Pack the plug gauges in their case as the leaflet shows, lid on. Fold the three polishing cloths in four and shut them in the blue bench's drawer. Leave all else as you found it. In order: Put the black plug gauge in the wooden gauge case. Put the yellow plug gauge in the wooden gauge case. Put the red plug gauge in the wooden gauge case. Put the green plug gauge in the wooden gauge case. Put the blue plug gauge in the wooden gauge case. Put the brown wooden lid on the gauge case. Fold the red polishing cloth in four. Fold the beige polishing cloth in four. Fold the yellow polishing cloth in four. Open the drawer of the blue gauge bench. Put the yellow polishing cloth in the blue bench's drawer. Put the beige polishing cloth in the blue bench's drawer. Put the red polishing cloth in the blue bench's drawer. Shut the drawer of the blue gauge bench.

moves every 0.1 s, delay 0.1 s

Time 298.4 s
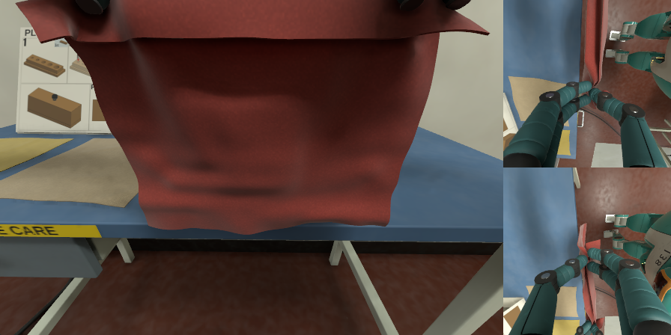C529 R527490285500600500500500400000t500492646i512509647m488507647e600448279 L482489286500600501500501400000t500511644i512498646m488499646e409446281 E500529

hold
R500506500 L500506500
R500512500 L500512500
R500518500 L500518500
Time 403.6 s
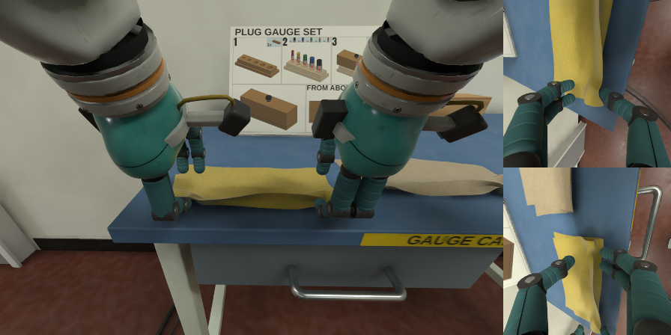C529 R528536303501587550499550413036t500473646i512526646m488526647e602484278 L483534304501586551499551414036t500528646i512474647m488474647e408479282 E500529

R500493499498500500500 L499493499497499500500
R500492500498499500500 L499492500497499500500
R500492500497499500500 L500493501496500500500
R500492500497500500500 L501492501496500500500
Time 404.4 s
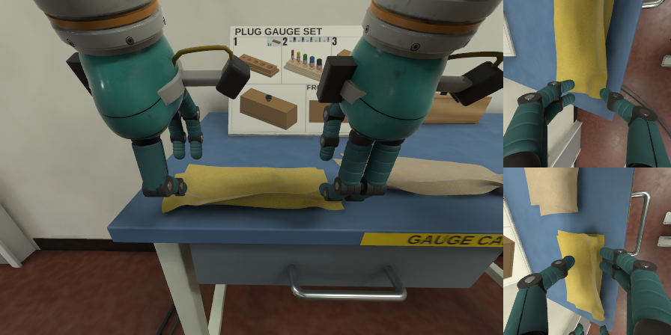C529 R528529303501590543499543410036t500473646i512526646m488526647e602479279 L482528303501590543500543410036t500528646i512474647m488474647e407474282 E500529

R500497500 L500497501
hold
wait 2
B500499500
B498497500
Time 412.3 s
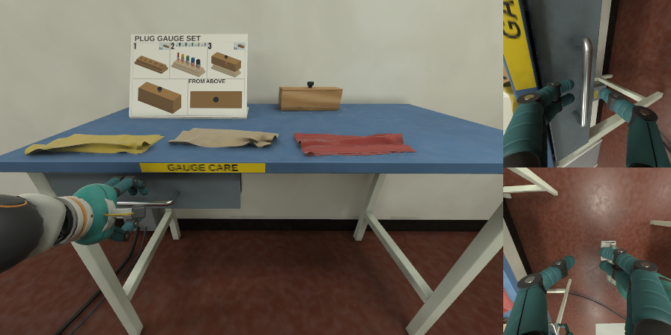C529 R603515267500600500500500400036t500473646i512526646m488526647e635432203 L443566332500554584500584446037t500528646i512473647m488473647e384496258 E500529

L500501501499500500500
hold
L500500499
hold
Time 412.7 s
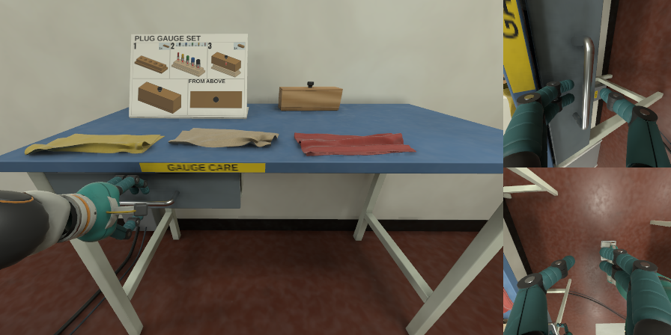C529 R603515267500600500500500400036t500473646i512526646m488526647e634432203 L443567332500555584500584445037t500528646i512473647m488473647e384495258 E500529

hold
L499500500
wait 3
Lt500495500i500506500m500505500
hold
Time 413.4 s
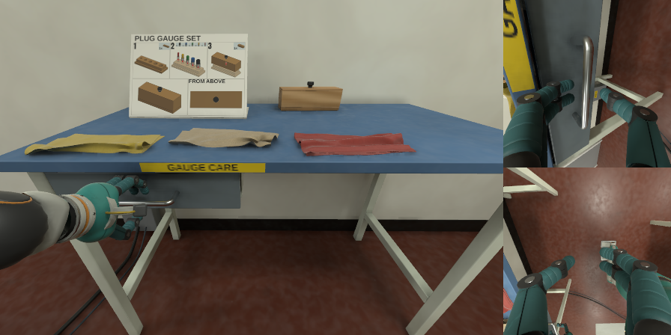C529 R603515267500600500500500400036t500473646i512526646m488526647e635432203 L442567332500555584500584445037t500527646i512473647m488473647e384495258 E500529

Lt500495500m500505500
Lt500495500i500506500m500505500
Lt500495500i500506500m500505500
Lt500495500i500506500m500505500
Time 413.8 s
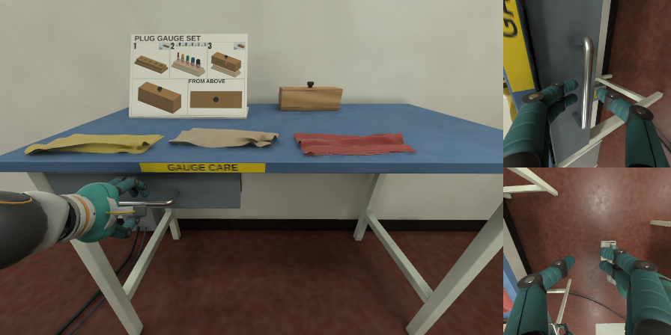C529 R603515267500600500500500400036t500473646i512526646m488526647e635432203 L442567332500555584500584445024t500521646i512480647m488480647e384495258 E500529

Lt500495500i500506500m500505500
Lt500495500i500506500m500505500
Lt500495500i500506500m500505500
Lt500495500i500503500m500505500
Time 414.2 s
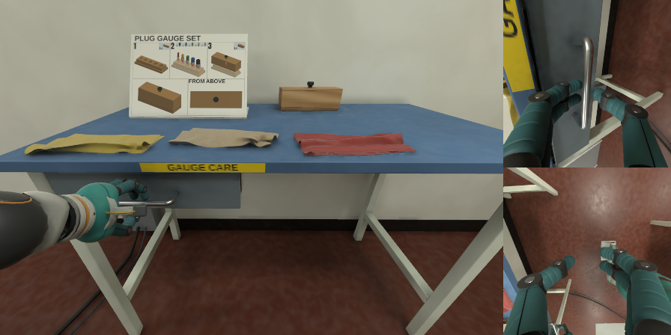C529 R603515267500600500500500400036t500473646i512526646m488526647e635432203 L442567332500555584500584445012t500515646i512486647m488485647e384495258 E500529

L500501499t500495500i500501499m500505500
Lt500495500i500500499m500501500
Lt500493497i500509497m500506497
Lt500487493i500516494m500513494
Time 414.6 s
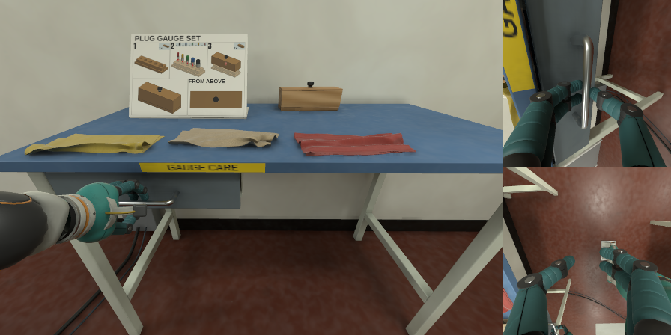C529 R603515267500600500500500400036t500473646i512526646m488526647e635432203 L442567332500555584500584445007t500510646i512486647m488487647e384495258 E500529

L500500500t500481489i500521491m500519491
hold
hold
Lt500483491i500513494m500512495
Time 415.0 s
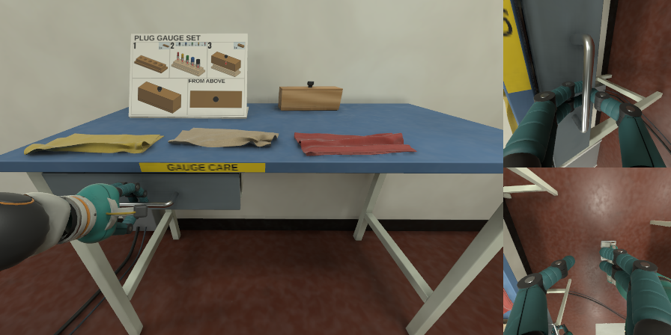C529 R603515267500600500500500400036t500473646i512526646m488526647e635432203 L442568332500555583500583445000t500505643i512497644m488497643e384496258 E500529

Li500508497m500507498
hold
Lt500484491m500507497
Lt500483491i500509496m500508496
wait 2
L500496497i500511495m500509496
L500496494
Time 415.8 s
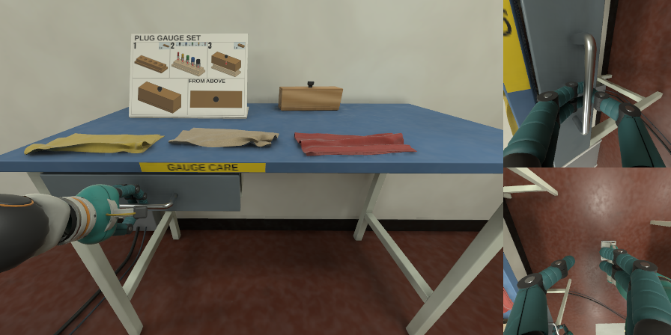C529 R603515267500600500500500400036t500473646i512526646m488526647e635432203 L442568332500555584500584445000t500506644i512498644m488497644e384496257 E500529

L501496489m500509495
L501496483
L501496479
L501496477
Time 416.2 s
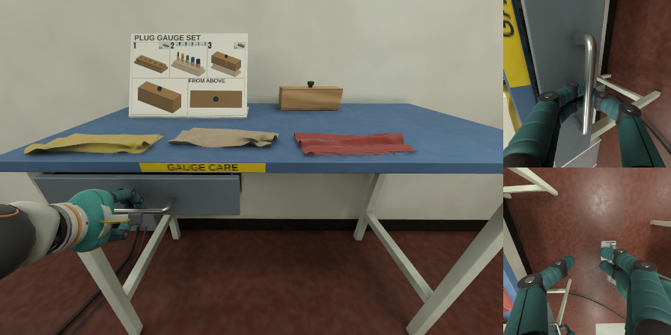C529 R603515267500600500500500400036t500473646i512526646m488526647e635432203 L442568327500555584500584445000t500507644i512498645m488498644e382496255 E500529

L501496476
L501496475
L501495475
L501495475501500500500
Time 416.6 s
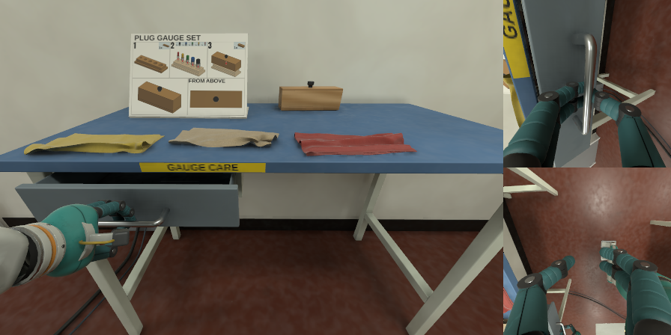C529 R603515267500600500500500400036t500473646i512526646m488526647e635432203 L442568317500555584500584445000t500507644i512498645m488498644e380498251 E500529

L502495475
L502496475502501500500
L502496476
L502496475
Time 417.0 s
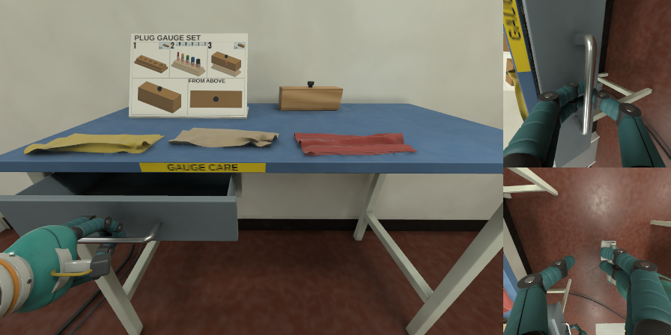C529 R603515267500600500500500400036t500473646i512526646m488526647e635432203 L442568308500553585499585447000t500507644i512498645m488498644e378500246 E500529

L502496475501500499500
L502496475502500499500
L502496475
L502496475
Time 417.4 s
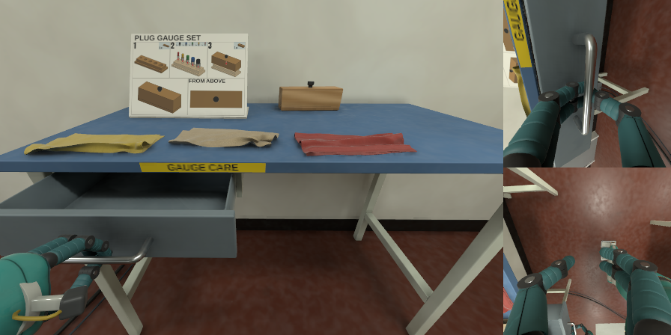C529 R603515267500600500500500400036t500473646i512526646m488526647e635432203 L442568299500552586500586448000t500507644i512499645m488498644e376502241 E500529

L502497475501501500500
L502497475
L502497474
L502497475
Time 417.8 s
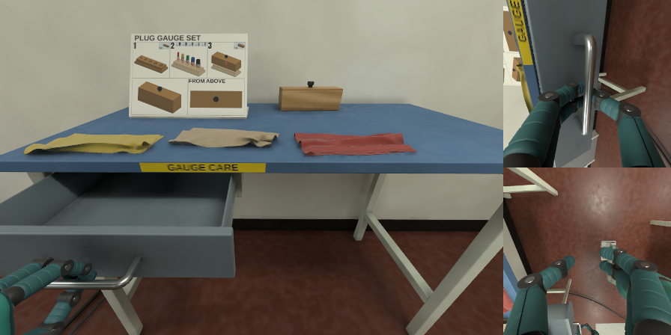C529 R603515267500600500500500400036t500473646i512526646m488526647e635432203 L442568289501551586499586449000t500507644i512498645m488498644e375504236 E500529

L502497476
L502497477
L503497480
L503497484
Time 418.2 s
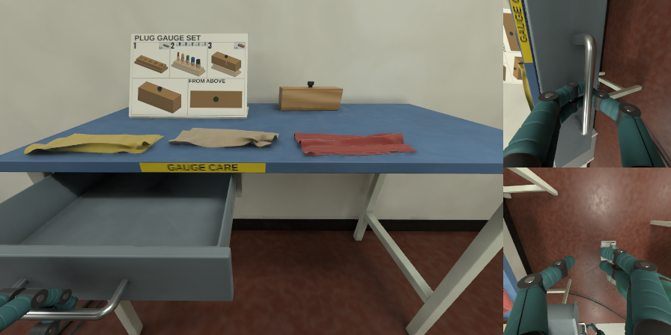C529 R603515267500600500500500400036t500473646i512526646m488526647e635432203 L442568281501551586499586449000t500507644i512499645m488498644e374506231 E500529

L503497489
hold
hold
hold
L500500500500500500500
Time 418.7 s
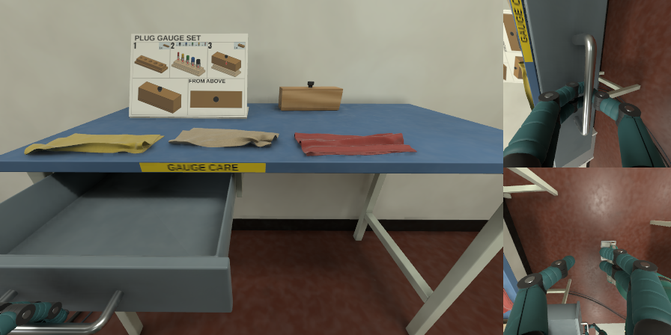C529 R603515267500600500500500400036t500473646i512526646m488526647e635432203 L442568279501551586499586449000t500506644i512499645m488498644e374507230 E500529

hold
Lt500482490m500509496
L501498498
L500500500
Li500510495
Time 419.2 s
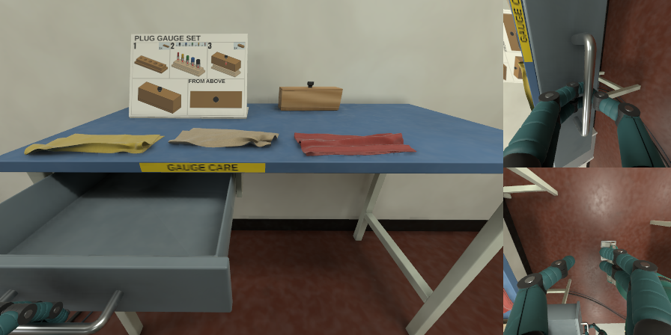C529 R603515267500600500500500400036t500473646i512526646m488526647e635432203 L442569279501551586499586449000t500505644i512499644m488499644e374507230 E500529

hold
hold
L500498499t500489494i500507496m500506497
L501496497t500499499i500498500m500499500
L502494496t500504500i500494501m500495501
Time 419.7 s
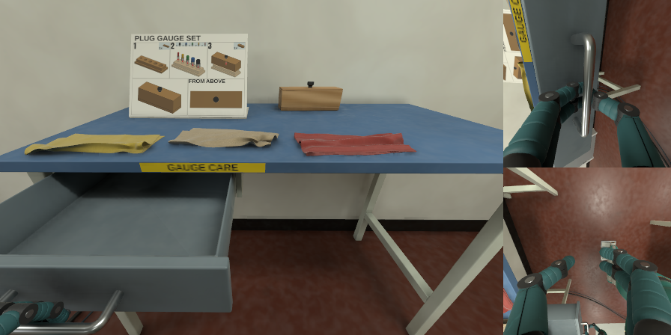C529 R603515267500600500500500400036t500473646i512526646m488526647e635432203 L442569279501551586499586449000t500505644i512499644m488499644e374507230 E500529

Lt500504500i500493501m500494501
Lt500503499i500493501m500494501
Lt500502499i500494501m500494501
Lt500512500i500486501m500486502
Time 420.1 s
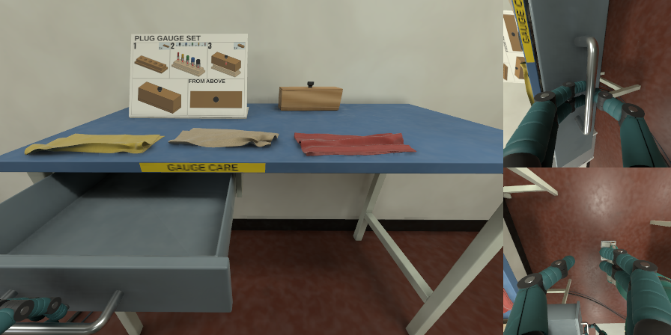C529 R603515267500600500500500400036t500473646i512526646m488526647e635432204 L442567279501551586499586449003t500513645i512492645m488493645e374507230 E500529

Lt500522500i500479501m500479502
Lm500482501
Lt500510500m500488500
Lt500501500
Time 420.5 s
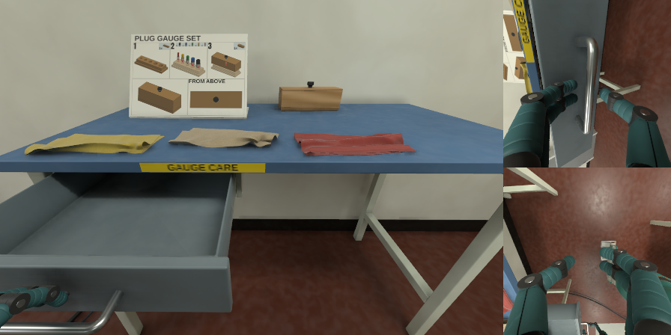C529 R603515267500600500500500400036t500473646i512526646m488526647e635432204 L442567278501551586499586449042t500532645i512473647m488474647e374507230 E500529

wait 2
L500499500
hold
L500499500
L500499500
L500499500
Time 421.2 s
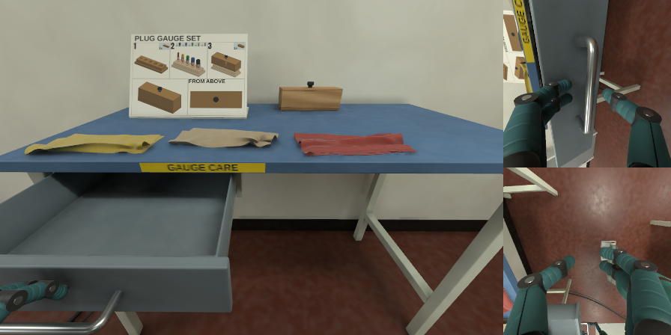C529 R603515267500600500500500400036t500473646i512526646m488526647e635432203 L442567278501551586499586449044t500532645i512470647m488470646e374506230 E500529

L500499500
L500499500
L500499500
L500499500
L500499500
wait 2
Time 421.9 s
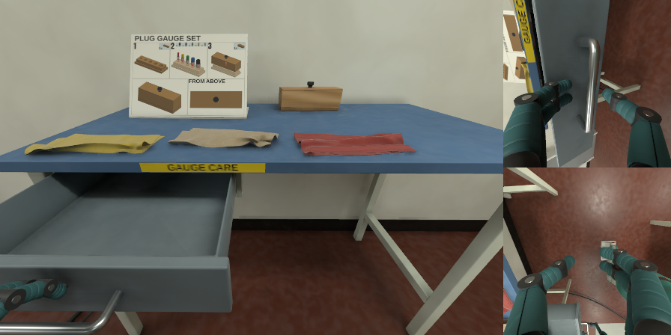C529 R603515267500600500500500400036t500473646i512526646m488526647e635432203 L442566278501551586499586449044t500532645i512470647m488470646e373506230 E500529

hold
hold
L501499501
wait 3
B495500500
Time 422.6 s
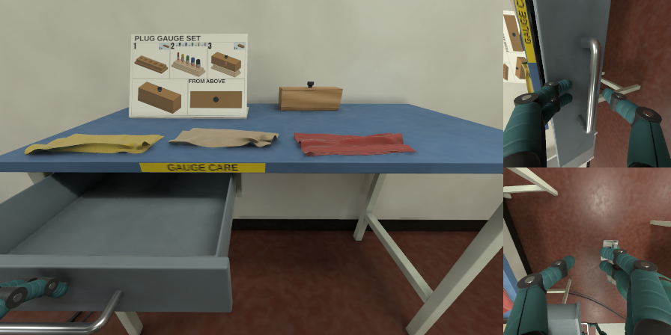C529 R603515267500600500500500400036t500473646i512526646m488526647e635432203 L443566279501551586499586449044t500532645i512470647m488470646e374506230 E500529

B482500500
B468500500
B463500500
B469500500
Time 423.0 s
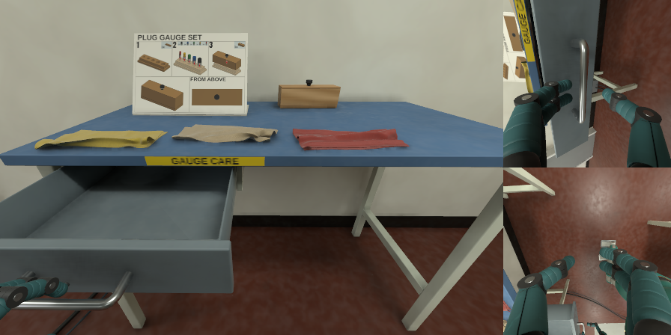C528 R603515267500600500500500400036t500473646i512526646m488526647e635432204 L443566279501551586499586449044t500532645i512470647m488470646e374506230 E500529

B484500500
hold
hold
hold
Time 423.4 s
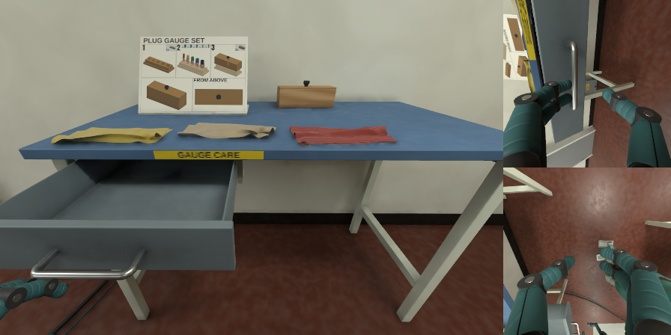C529 R603515267500600500500500400036t500473646i512526646m488526647e635432203 L443566278501551586499586449044t500532645i512470647m488470646e374506229 E500529

hold
hold
hold
hold
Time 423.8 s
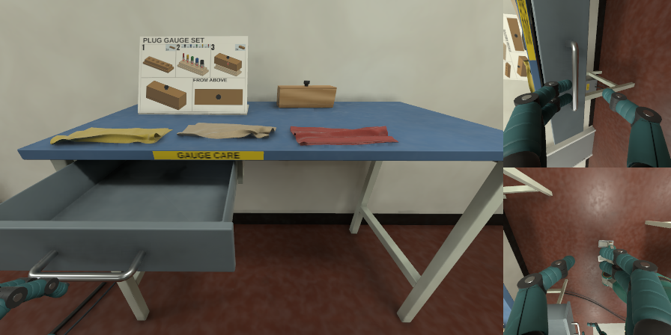C529 R603515267500600500500500400036t500473646i512526646m488526647e635432204 L443566279501551586499586449044t500532645i512470647m488470646e374506230 E500529

L500499505497500500500t500499500i500501500m500501500
L499497509494500500500t500495499i500504499m500504499
L499495514491499500500t500499500i500502500m500501500
L498494517487499500500t500495499i500504499m500504499
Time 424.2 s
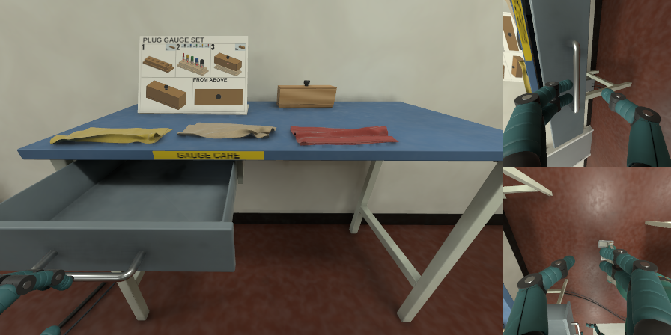C529 R603515267500600500500500400036t500473646i512526646m488526647e635432204 L442565282500558582500582442039t500529645i512472646m488472646e373503233 E500529

L497492517485500500500t500501501i500499501m500499501
L497490515484500501500
L497489511483499501500
L496489508482499500500i500499500m500499500e499466518
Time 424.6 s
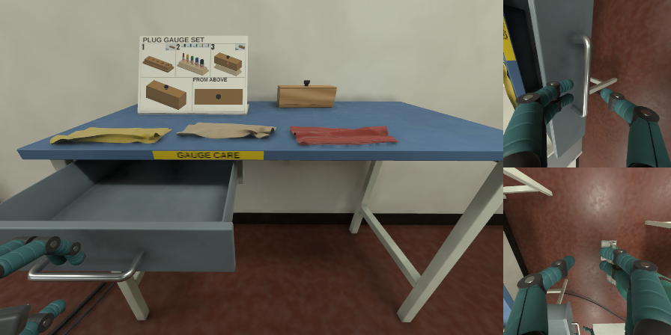C529 R603515267500600500500500400036t500473646i512526646m488526647e635432204 L441561288500575566500566425041t500529646i512472647m488472647e372491241 E500529

L495488507482500500500
L494487506483500501500
L493486506483502501500
L491483508484504501500
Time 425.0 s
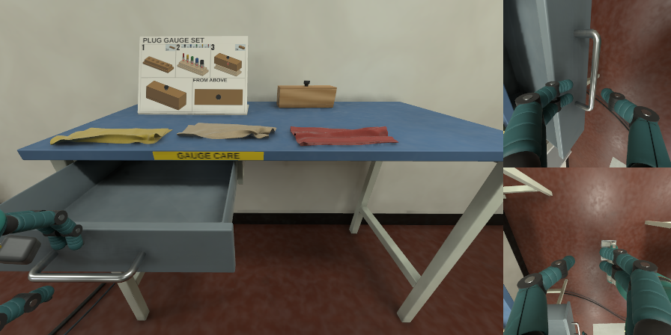C529 R603516267500600500500500400036t500473646i512526646m488526647e635432204 L439556291500589546498546411041t500530646i512471647m488471647e371477246 E500529

L489481510484507502500
L487479511484508502500
L485478512485508501500
L484479512486509501500
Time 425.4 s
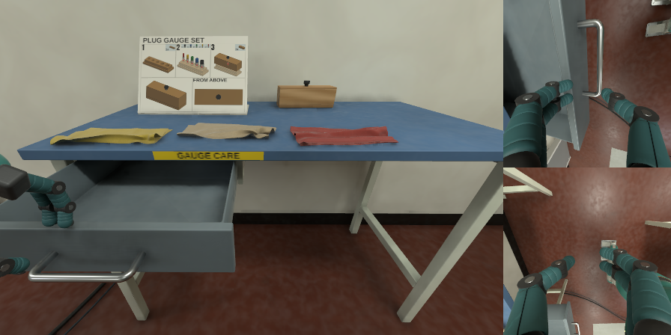C529 R603515267500600500500500400036t500473646i512526646m488526647e635432204 L434546295502597525487525404041t500530646i512471647m488471647e371464246 E500529

L484481511488511502500
L484483510491513502500
L484484509494515502500
L484485508496516502500
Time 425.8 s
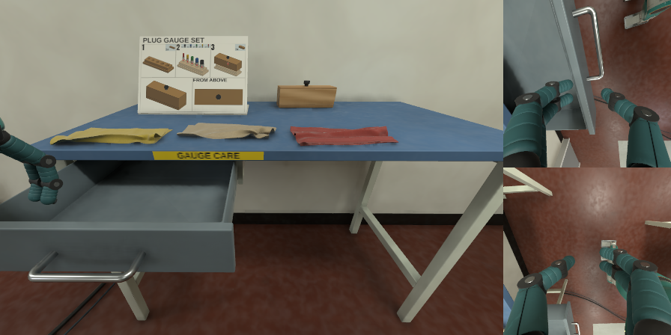C529 R603515267500600500500500400036t500473646i512526646m488526647e635432203 L427538300503599512468512406041t500530646i512471647m488471647e371459246 E500529

L483486507496517502500
L482486508496517502500
L482487508497516502500
L481488507497516501500
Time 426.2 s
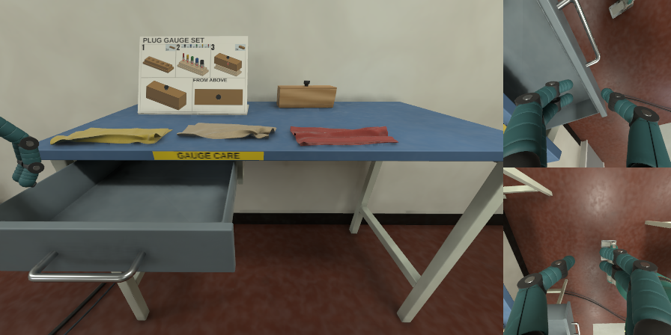C529 R603515267500600500500500400036t500473646i512526646m488526647e635432203 L420532303503600507446507416041t500530646i512471647m488471647e370456244 E500529

L481489506497516502500
L481489507497517502500
L481490508497517502500
L481490508497516502500
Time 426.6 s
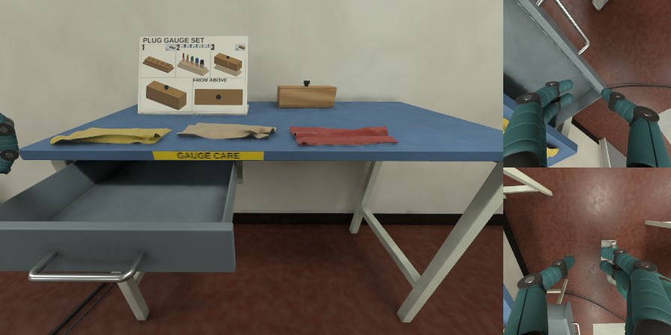C529 R603515267500600500500500400036t500473646i512526646m488526647e635432204 L411527306501600502426502432041t500530646i512471647m488471647e370455243 E500529

L481491508497516501500
L481492508498517500500
L480493509499517500500
L480493509500517500500
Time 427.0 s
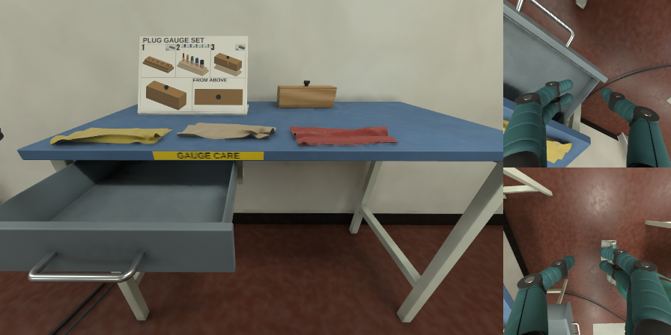C529 R603515267500600500500500400036t500473646i512526646m488526647e635432203 L403524310501600500412500453041t500530646i512471647m488471647e370454243 E500529

L480494509500517500500
L479494509499516500500
L479494510499516500500e501497501
L480495510500517500500
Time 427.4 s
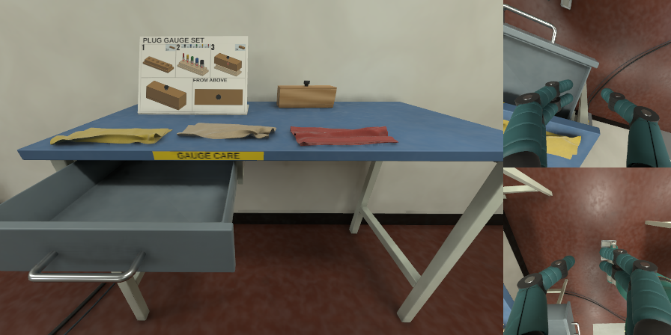C529 R603515267500600500500500400036t500473646i512526646m488526647e635432204 L394521314501600500403501476041t500530646i512471647m488471647e370454243 E500529

L481495509500516499500
L482496508500513499500
L486498507500510500500
L490499505500508500500
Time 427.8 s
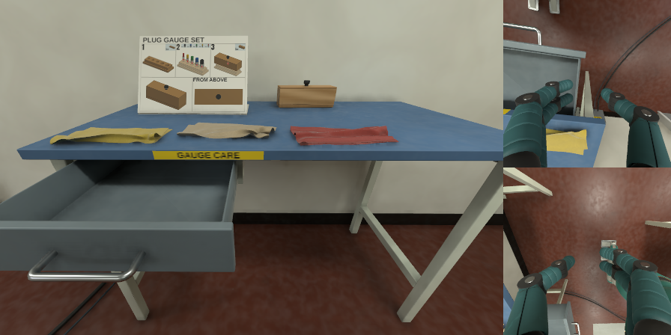C529 R603515267500600500500500400036t500473646i512526646m488526647e635432203 L386519317501600500400501496041t500530646i512471647m488471647e371454244 E500529

hold
hold
L500500500500500501500
hold
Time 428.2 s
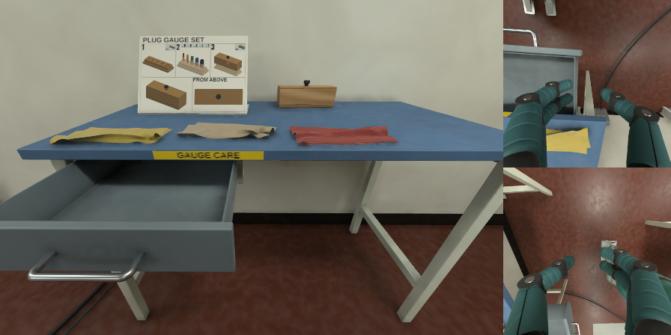C529 R603515267500600500500500400036t500473646i512526646m488526647e635432203 L385519318501600500400501500041t500530646i512471647m488471647e371454244 E500529

hold
B501500500
B506497500
B516492500
B528487500
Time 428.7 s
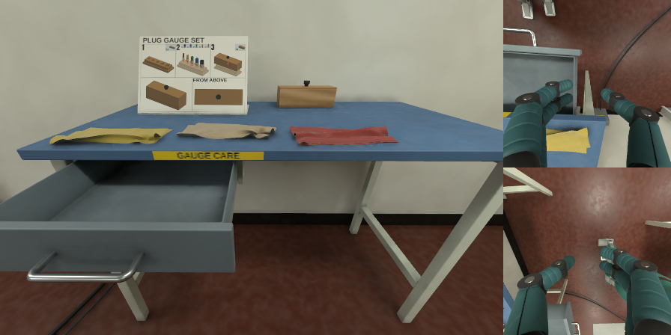C528 R603515267500600500500500400036t500473646i512526646m488526647e636432205 L385519318501600500400501500041t500530646i512471647m488471647e372454246 E500529

B539482500
B547478500
B553475500
B557474501
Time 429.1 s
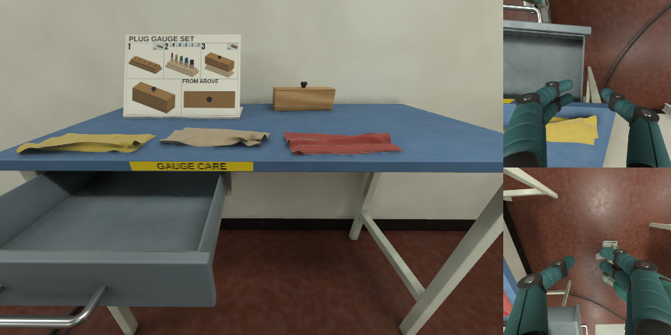C529 R603515267500600500500500400036t500473646i512526646m488526647e636432207 L385519318501600500400501500041t500530646i512471647m488471647e373454248 E500529

B558474501
B556474500
B552475500
B545478500
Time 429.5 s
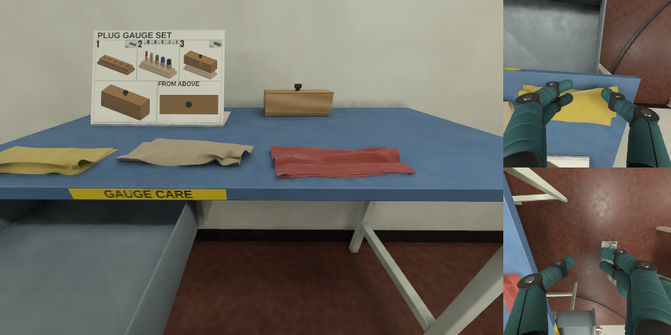C529 R603515267500600500500500400036t500473646i512526646m488526647e636432206 L385519318501600500400501500041t500530646i512471647m488471647e372454247 E500529

B537483500
B528488500
B517493500
hold
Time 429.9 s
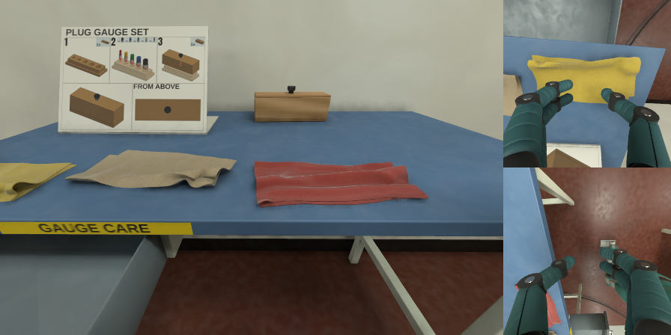C529 R603515267499600500500500400036t500473646i512526646m488526647e635432203 L385519318501600500400501500041t500530646i512471647m488471647e371454244 E500529

hold
B500500500
E511502
E537506
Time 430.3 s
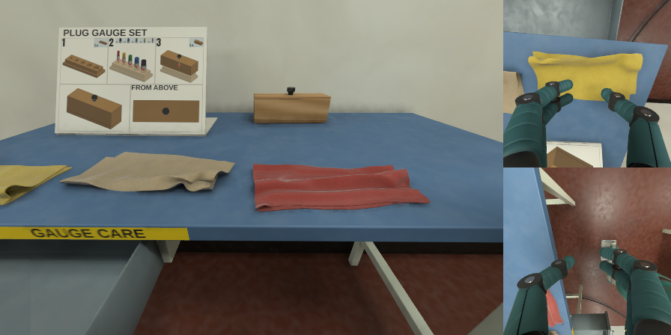C528 R603515267500600500500500400036t500473646i512526646m488526647e635432204 L385519318501600500400501500041t500530646i512471647m488471647e371454245 E500529

E571511
E603515
E622518
E624519
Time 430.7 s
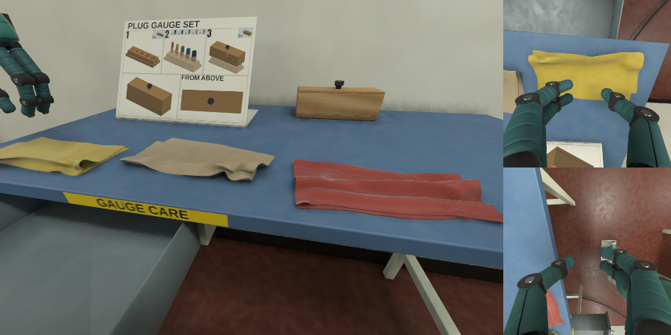C531 R611514235500600500469500405036t500473646i512526646m488526647e621431164 L419518350501600500405501531041t500530646i512471647m488471647e383453285 E518531

E609517
E579512
hold
hold
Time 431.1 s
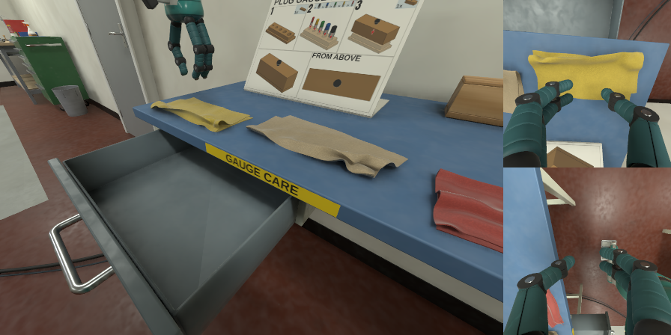C535 R604512188500600500431500427036t500473646i512526646m488526647e583429120 L480516375501600499427501569041t500530646i512471647m488471647e420451331 E544535

hold
hold
hold
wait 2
L501504500
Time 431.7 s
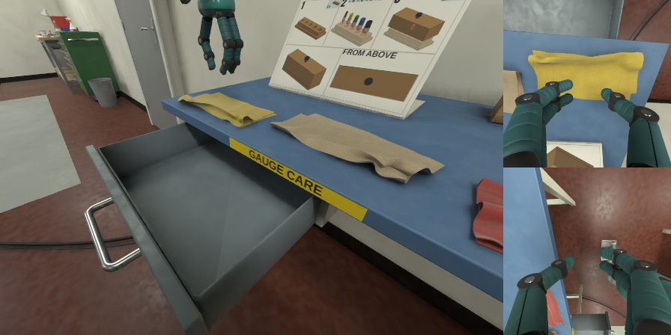C535 R602512184500600500428500430036t500473646i512526646m488526647e578429117 L486516376501600499430501572041t500530646i512471647m488471647e424451334 E546536

L503510500
L504516500
L504520500
L503523500
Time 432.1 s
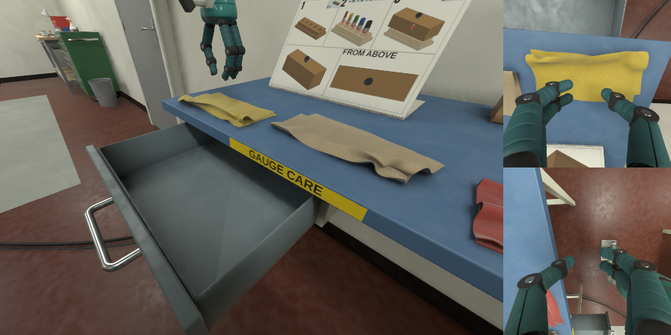C535 R602512184500600500428500430036t500473646i512526646m488526647e578429117 L487521376500600499430501572041t500530646i512471647m488471647e425454335 E546536

L503525500
L502524500
L501522499
L501517499
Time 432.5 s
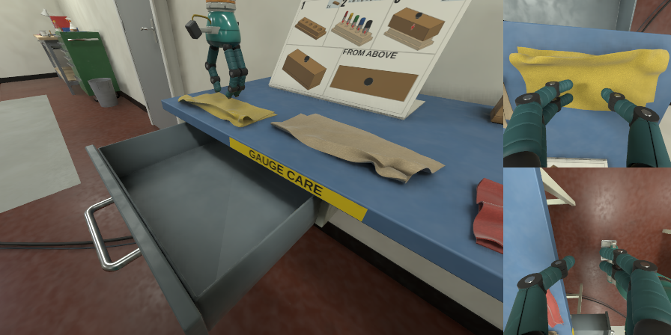C535 R602512184500600500428500430036t500473646i512526646m488526647e578429117 L488532376500600499430501571041t500530646i512471647m488471647e427458336 E546536

L500512500
L500506500
L500502500
hold
